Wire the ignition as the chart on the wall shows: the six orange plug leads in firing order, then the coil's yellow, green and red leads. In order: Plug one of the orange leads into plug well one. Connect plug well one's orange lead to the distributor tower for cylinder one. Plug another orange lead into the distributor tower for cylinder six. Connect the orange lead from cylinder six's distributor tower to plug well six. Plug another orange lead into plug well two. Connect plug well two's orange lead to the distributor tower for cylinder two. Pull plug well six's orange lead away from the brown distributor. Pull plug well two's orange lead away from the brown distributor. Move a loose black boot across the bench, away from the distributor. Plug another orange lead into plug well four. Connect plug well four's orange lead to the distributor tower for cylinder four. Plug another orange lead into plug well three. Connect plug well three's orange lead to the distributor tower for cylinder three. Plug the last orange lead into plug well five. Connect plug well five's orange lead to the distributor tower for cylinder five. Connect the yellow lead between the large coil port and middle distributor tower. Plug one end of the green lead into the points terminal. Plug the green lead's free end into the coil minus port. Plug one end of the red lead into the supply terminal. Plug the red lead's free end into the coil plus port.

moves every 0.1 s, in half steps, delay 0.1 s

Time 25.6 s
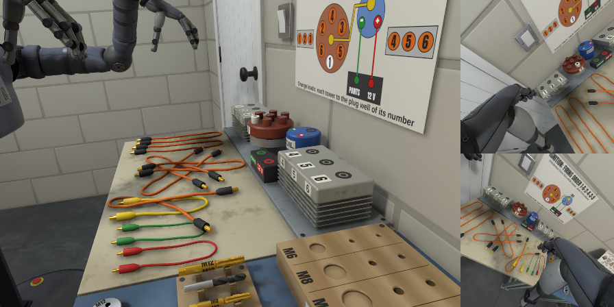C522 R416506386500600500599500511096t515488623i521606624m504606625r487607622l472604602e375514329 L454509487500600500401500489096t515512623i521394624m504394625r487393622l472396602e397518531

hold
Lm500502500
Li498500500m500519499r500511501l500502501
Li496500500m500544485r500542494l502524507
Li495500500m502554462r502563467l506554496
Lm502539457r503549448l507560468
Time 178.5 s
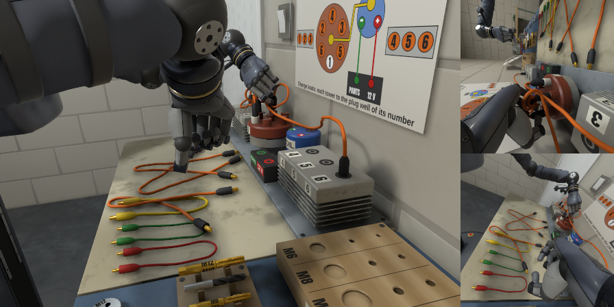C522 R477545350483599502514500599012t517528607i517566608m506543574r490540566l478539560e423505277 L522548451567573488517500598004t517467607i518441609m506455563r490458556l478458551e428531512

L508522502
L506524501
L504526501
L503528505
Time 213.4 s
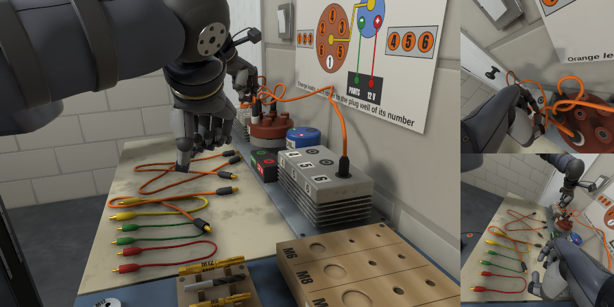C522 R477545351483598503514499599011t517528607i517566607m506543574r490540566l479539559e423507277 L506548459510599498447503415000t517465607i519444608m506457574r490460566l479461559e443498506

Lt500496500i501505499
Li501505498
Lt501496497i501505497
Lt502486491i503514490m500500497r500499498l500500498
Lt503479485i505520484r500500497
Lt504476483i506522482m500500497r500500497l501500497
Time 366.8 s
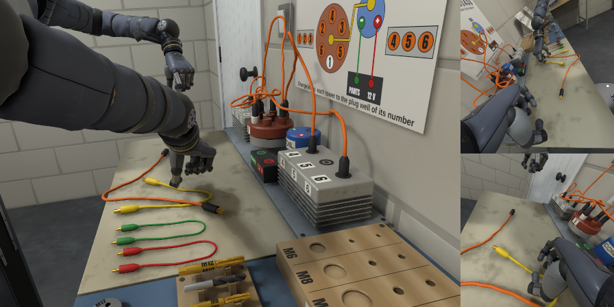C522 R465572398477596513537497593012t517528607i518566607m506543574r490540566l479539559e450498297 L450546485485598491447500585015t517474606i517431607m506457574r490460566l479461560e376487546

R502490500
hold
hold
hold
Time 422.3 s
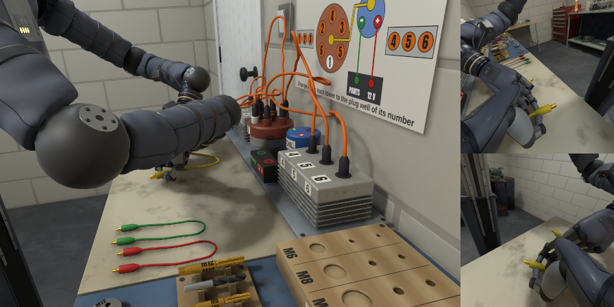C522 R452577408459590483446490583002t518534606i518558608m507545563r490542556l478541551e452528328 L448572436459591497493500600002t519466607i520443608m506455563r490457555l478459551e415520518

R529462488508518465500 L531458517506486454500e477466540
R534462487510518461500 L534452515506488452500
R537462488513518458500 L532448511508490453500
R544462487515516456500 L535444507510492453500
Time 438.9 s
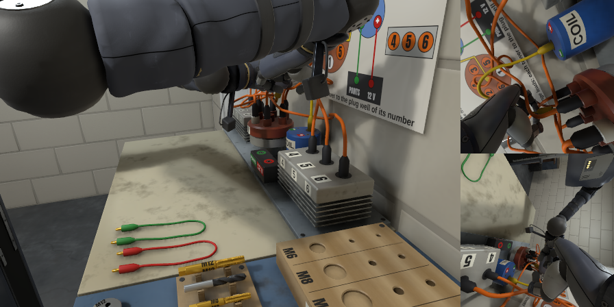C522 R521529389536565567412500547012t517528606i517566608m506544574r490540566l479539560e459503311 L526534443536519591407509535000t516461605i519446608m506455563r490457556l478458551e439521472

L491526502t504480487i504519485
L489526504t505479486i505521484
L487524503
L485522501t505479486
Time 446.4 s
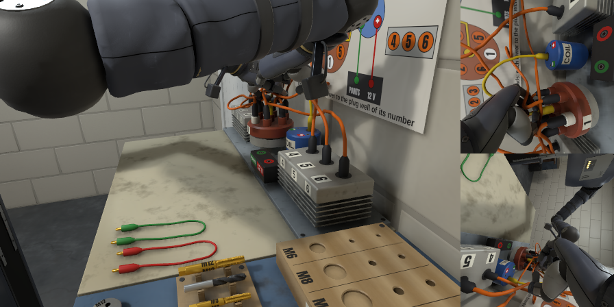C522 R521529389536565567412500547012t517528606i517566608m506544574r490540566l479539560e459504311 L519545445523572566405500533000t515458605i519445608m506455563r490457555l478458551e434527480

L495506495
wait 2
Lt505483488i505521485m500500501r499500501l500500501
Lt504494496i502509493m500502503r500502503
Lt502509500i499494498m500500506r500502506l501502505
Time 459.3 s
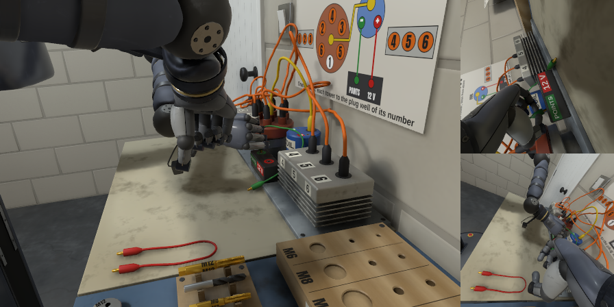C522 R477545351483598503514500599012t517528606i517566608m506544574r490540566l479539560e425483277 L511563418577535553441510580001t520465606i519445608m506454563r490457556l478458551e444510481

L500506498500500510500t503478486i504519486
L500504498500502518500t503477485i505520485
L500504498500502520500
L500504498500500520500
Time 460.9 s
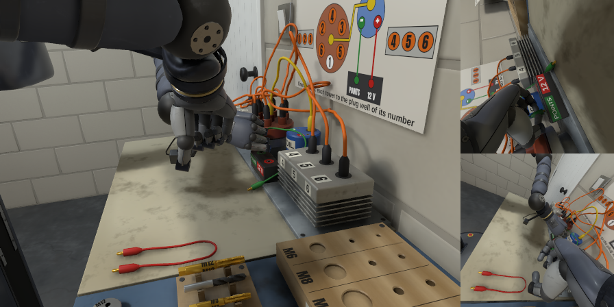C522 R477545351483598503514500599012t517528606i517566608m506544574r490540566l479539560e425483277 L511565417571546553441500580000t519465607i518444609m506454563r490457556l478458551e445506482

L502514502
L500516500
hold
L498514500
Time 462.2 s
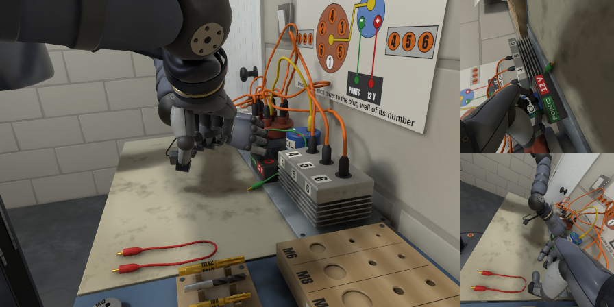C522 R478545350483598503514500599012t517528606i517566608m506544574r490540566l479539560e425483277 L511566417571547552441500580002t519465607i519443610m506454563r490457556l478458551e445507482

L489488494t500505501i499497499e505490497
L479476485t499507501i498491499m500501503r500501502l500501501e507486495
L466464476t499504500i498493499m500501506r500500504l501503503e507486495
L459454471t499501499i499496499m500500506r500501504l500502505e508486491
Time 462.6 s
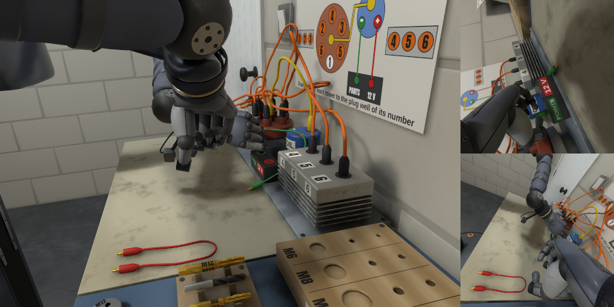C522 R478545351483598503514500599012t517528606i517566608m506544574r490540566l479539560e425483277 L506561414571547552441500580012t518472607i517435608m506455566r490458558l478460552e446505481

L452444465m500500506l500501503e509484486
L450444465m500501505r500503504l500500502e510484484
L468464477m500501504r500502504l501500502
Lm500500502r500502503
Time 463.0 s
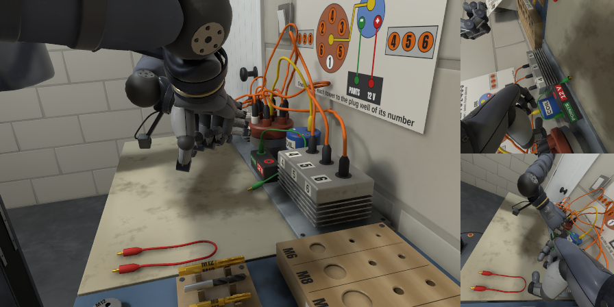C522 R477545350483598503514500599012t517528606i517566608m506544574r490540566l479539560e425483277 L497550408571547552441500581011t518471606i517435608m506456573r490460563l478461556e448502479

L500500500m500500501r500500502l500500502
Lr500500502l500500502
L500502500498502502500
L504508491491510514500l500500502
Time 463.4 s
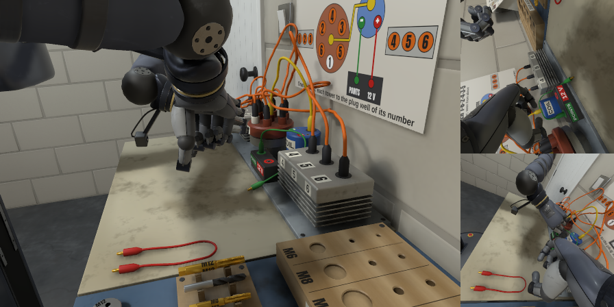C522 R478545351483598503514500599012t517528606i517566608m506544574r490540566l479539560e425483277 L497551408571548552441500581011t518471606i517435608m506456574r490460566l479461559e448502479

L506518483482520529500
L508522481478524534500
L508522479478526536500
L510522480480526539500e501474523
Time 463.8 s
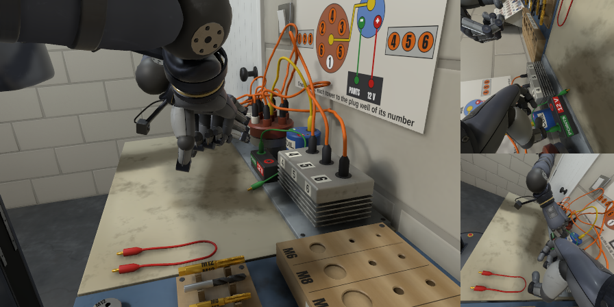C522 R478545351483598503514500599012t517528606i517566608m506544574r490540566l479539560e425483277 L499556403564570533455499589011t518471606i517435608m506456574r490460566l478461560e447500485

L510522480483524539500
L511526478485524540500
L510530480488524538500
L510534484493520533500
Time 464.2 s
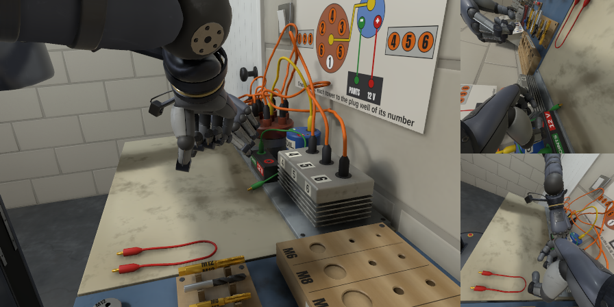C522 R478545351483598503514500599012t517528606i517566608m506544574r490540566l479539560e425483277 L500563397545588515472498596011t518471606i517435608m506456574r490460566l478461560e449493485

L511540486498516528500
L514550491505512524500
L515554495508508518500
L507536497506504511500
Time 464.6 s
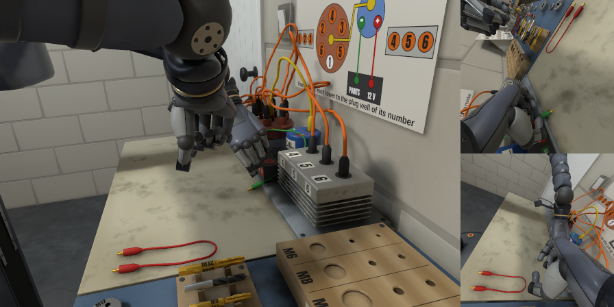C522 R478545350483598503514500599012t517528606i517566608m506544574r490540566l479539560e425483277 L503573395530594514482492598011t518471606i517435608m506456574r490460566l478461560e451491475

L500514500
hold
hold
hold
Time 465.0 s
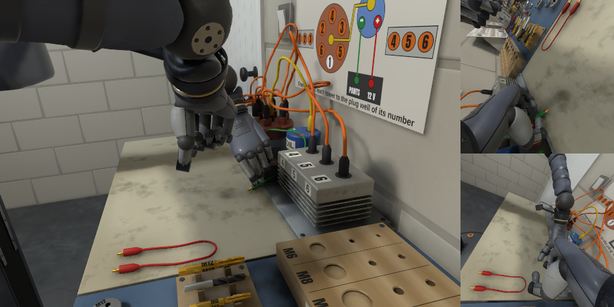C522 R478545351483598503514500599012t517528606i517566608m506544574r490540566l479539560e425483277 L503575395528595514483491598011t518471606i517435608m506456574r490460566l478461560e451493474

hold
L507510497500500498500
L513520497500498498500e494530491
L513524499e491540492
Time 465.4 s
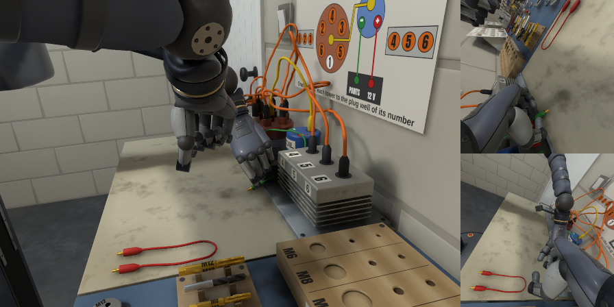C522 R478545351483598503514500599012t517528606i517566608m506544574r490540566l479539560e425483277 L504577394529595514482491598011t518471606i517435608m506456574r490460566l478461560e451495473

L510522502e491532496
L507516506r500499501
hold
hold
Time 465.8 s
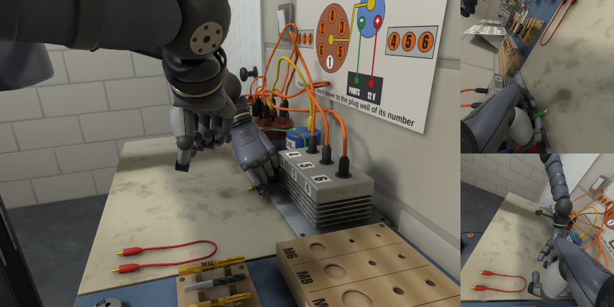C522 R477545350483598503514500599012t517528606i517566608m506544574r490540566l479539560e425483277 L506580394529595515482490598011t518471606i517435608m506456574r490459566l478461560e450500472

hold
L502504509r499501501
L504506511e494514507
hold
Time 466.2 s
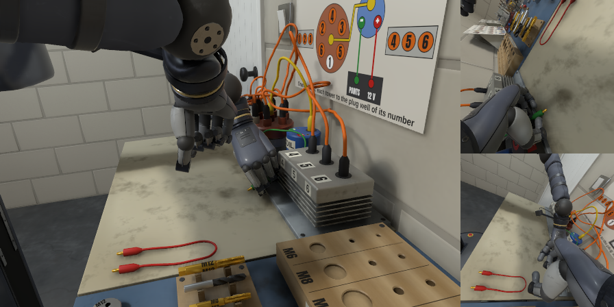C522 R477545350483598503514500599012t517528606i517566608m506544574r490540566l479539560e425483277 L506580394529595515482490598011t518471606i517435608m506456574r490459566l478461560e450500472

Lr500502501
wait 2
Lt500495500i501505500r501501500
hold
Li501505500
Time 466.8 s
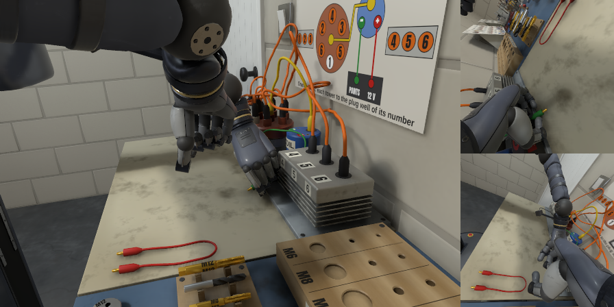C522 R478545350483598503514500599012t517528606i517566608m506544574r490540566l479539560e425483277 L506580394529595515482490598007t518469606i518437608m506456574r490459566l478461560e449501472

Li500505500r500501500
Lt500499500i500505500
Lt500498500i501505500
Lt500498498i501504498l501500499
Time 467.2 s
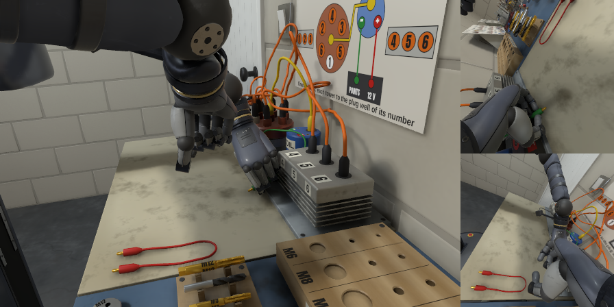C522 R478545350483598503514500599012t517528606i517566608m506544574r490540566l479539560e425483277 L506580394529595515482490598002t518466607i518443608m506456574r490459566l478461560e449501472

Lt501489494i502511493m500500498r500501498l501500497
Lt503481488i504517487m500500497r500500497
Lt503479487i505519486m500500497l501500497
Lt503478486i505521485m500500497r500500497l500500497
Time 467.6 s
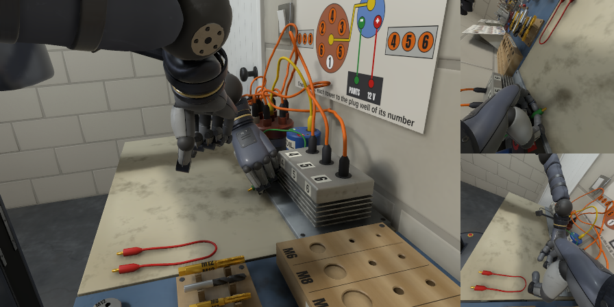C522 R478545350483598503514500599012t517528606i517566608m506544574r490540566l479539560e425483277 L506580394529595515482490598000t518465605i519444608m507456571r490458565l479461557e449501472

Lm500500497r500500497
Lm500500497r500500497l500500498
Li505521484m500500497r500500497l501499498
hold
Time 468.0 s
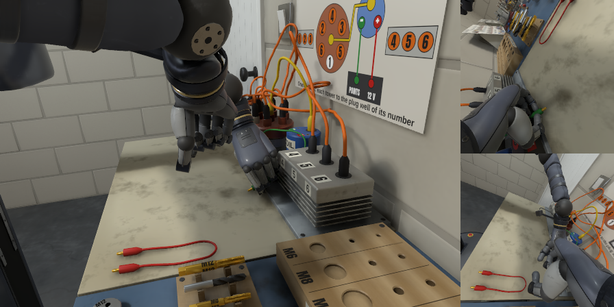C522 R478545350483598503514500599012t517528606i517566608m506544574r490540566l479539560e425483277 L506580394529595515482490598000t518464605i519444608m507456568r490457563l479461555e449501472

L500500508m500500497r500500497l500499498
L499498506e496508509
L497492503498500498500e496510511
L494486501t503479487m500499498r500500497l500499499e498506512
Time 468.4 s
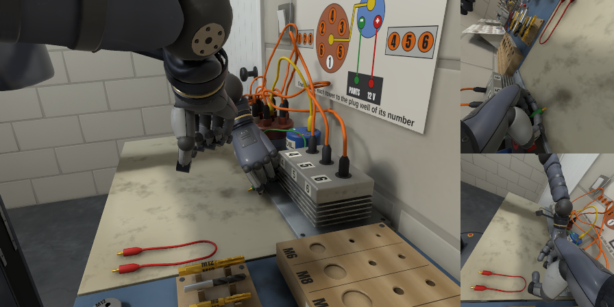C522 R478545350483598503514500599012t517528606i517566608m506544574r490540566l479539560e425483277 L506580394528595515482490598000t518464605i519444608m507456565r490456562l479460553e449502472

L492478500497500493500e498498518
L490472498496502489500
L490464498496504481500i505522483r500500498l500499499
L490456498496506472500
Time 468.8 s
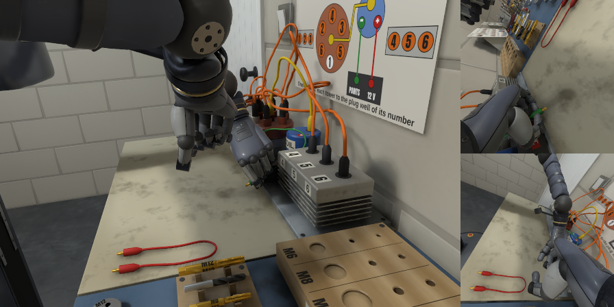C522 R478545351483598503514500599012t517528606i517566608m506544574r490540566l479539560e425483277 L504575394535593513483493598000t518464606i519444608m507455563r490456559l479459552e448501478

L492448500497506467500
L495442505499506459500r500501498
L499440512499504455500
L508438518502502451500
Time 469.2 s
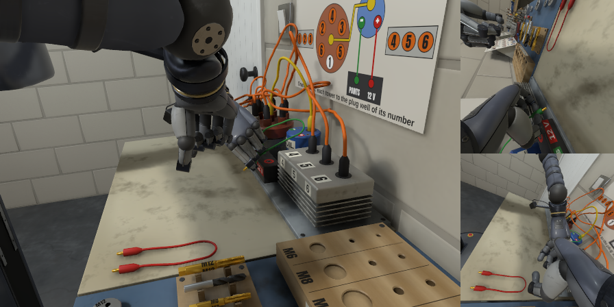C522 R478545351483598503514500599012t517528606i517566608m506544574r490540566l479539560e425483277 L504563394559580509486499599000t518464606i519444608m507455563r490456557l478458551e445503487

L519440525507500450500
L532442533506500452500
L542452542508500455500
L553464550507500459500
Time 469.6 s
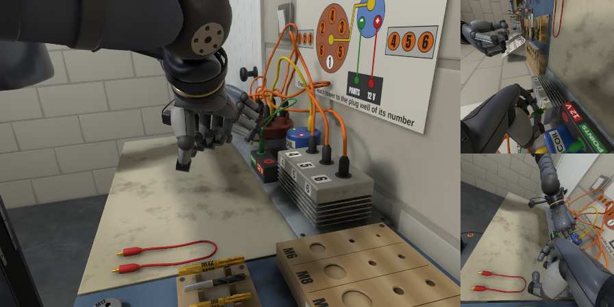C522 R478545351483598503514500599012t517528606i517566608m506544574r490540566l479539560e425483277 L509551399581558511486500599000t518464606i519444608m507455563r490456556l478458551e442507492

L558478553505500466500
L561490552504500472500e484514519
L559500547503500478500
L556508543501500484500
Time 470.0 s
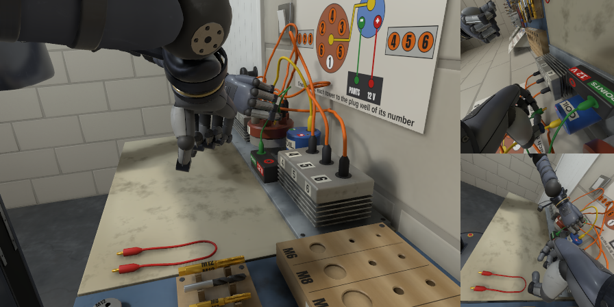C522 R478545351483598503514500599012t517528606i517566608m506544574r490540566l479539560e425483277 L523544412594532513486500599000t518464606i519444608m507455563r490456556l478458551e437511498

L549514537502500490500
L541516529501500494500t503477485i505523483
L529514518
L512508509
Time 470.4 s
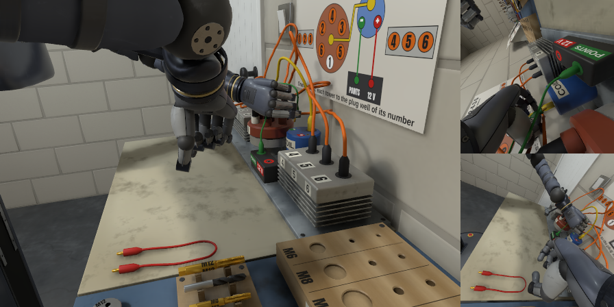C522 R478545351483598503514500599012t517528606i517566608m506544574r490540566l479539560e425483277 L532546418596526513486500599000t518464606i519444609m507455563r490456556l478458551e436514497

hold
hold
L500506502
L502514502
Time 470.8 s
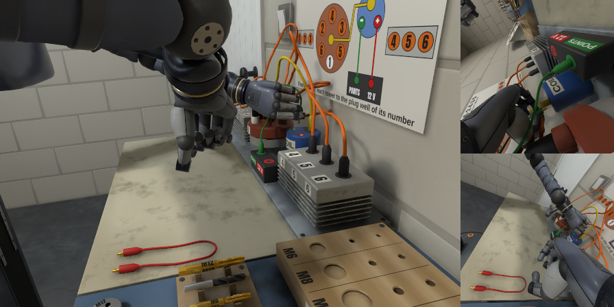C522 R478545351483598503514500599012t517528606i517566608m506544574r490540566l479539560e425483277 L534547419596526513486500599000t518464606i519444609m507455563r490456556l478458551e436515497

L502514502
L500508500
L500506500
L500508500
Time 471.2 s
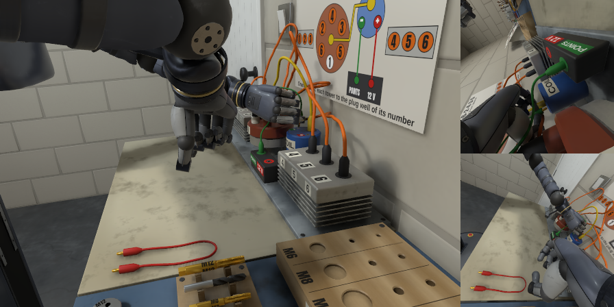C522 R478545351483598503514500599012t517528606i517566608m506544574r490540566l479539560e425483277 L534550420596526513486500599000t518464606i519444609m507455563r490456556l478458551e435517496

L498508500
L496506499
hold
L498506502
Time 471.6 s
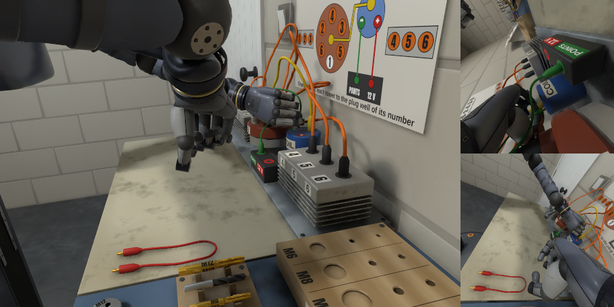C522 R478545351483598503514500599012t517528606i517566608m506544574r490540566l479539560e425483277 L534551420596526513486500599000t518464606i519444609m507455563r490456556l478458551e434518496

L498508500
hold
hold
hold
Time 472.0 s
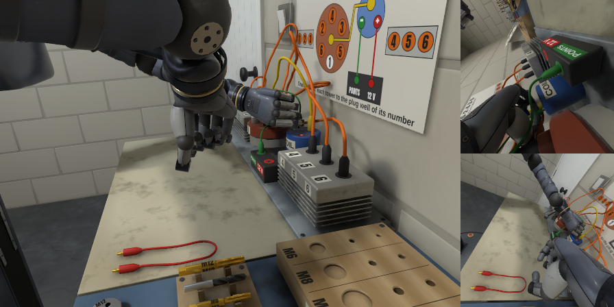C522 R477545351483598503514500599012t517528606i517566608m506544574r490540566l479539560e425483277 L534551420596526513486500599000t517464606i519444609m507455563r490456556l478458551e434519496

L500504500499500516500
L500504500496500530500
L500502500494500536500
L500502500494500536500
